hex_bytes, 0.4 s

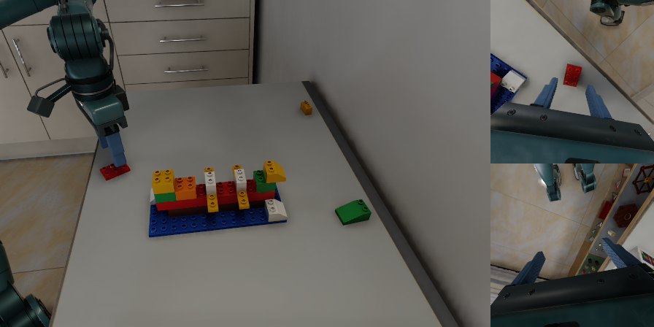R -529 178 121, 0 100 0, 73 0 68, 110. L -237 406 495, 0 100 0, -61 0 79, 54. Base. Camera 463, 1 66 75, 100 -2 0

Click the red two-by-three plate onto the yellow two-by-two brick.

8008008008008008000007F67DA94880180180D816800800800
